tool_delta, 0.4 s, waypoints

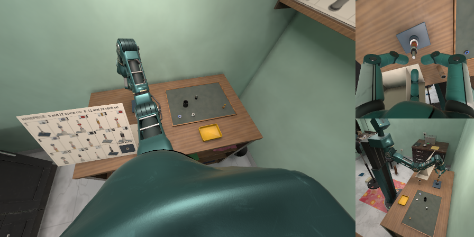R -250 486 515, 0 100 0, 79 0 -62, 30, tips 0 -23 137, 20 12 136, -21 12 136. Base. Camera 1493, 0 86 52, 100 0 0

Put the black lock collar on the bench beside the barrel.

R500499559501499500501t500500500i500500500m500500500 B500500500
